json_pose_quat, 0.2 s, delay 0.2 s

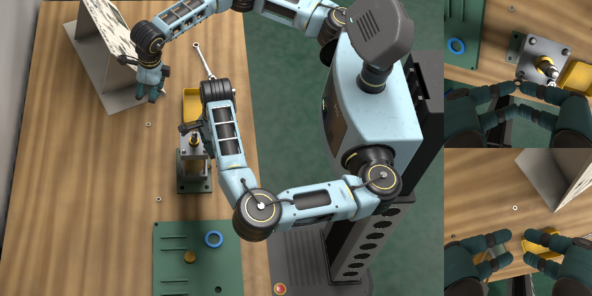R 568 -194 156, 0 0 -100, -30 -95 0, 14, tips 19 -15 109, 19 15 109, -19 15 109, -19 -15 109. L 410 1 178, 0 0 -100, 29 -96 0, 3, tips 19 9 108, 19 -10 109, -19 -6 108, -19 7 108. Base. Camera 497 816 1447, -7 -54 -84, -100 6 5
{"right": {"position": [0.568, -0.194, 0.156], "rotation": [0.000, 0.989, -0.150, 0.000], "gripper": 0.014, "thumb": [0.019, -0.015, 0.109], "index": [0.019, 0.015, 0.109], "middle": [-0.019, 0.015, 0.109], "ring": [-0.019, -0.015, 0.109]}, "left": {"position": [0.410, 0.001, 0.178], "rotation": [0.001, 0.989, 0.145, 0.000], "gripper": 0.003, "thumb": [0.019, 0.009, 0.108], "index": [0.019, -0.010, 0.109], "middle": [-0.019, -0.006, 0.108], "ring": [-0.019, 0.007, 0.108]}, "base": [0.000, 0.000, 0.000]}

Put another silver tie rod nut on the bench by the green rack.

{"right": {"position": [0.568, -0.193, 0.156], "gripper": 0.015, "thumb": [0.019, -0.016, 0.109], "ring": [-0.019, -0.014, 0.109]}, "left": {"position": [0.408, 0.050, 0.171], "rotation": [0.001, 0.869, 0.494, -0.002], "gripper": 0.000, "thumb": [0.019, 0.007, 0.107], "index": [0.019, -0.007, 0.106], "middle": [-0.019, -0.001, 0.106], "ring": [-0.019, 0.002, 0.105]}}
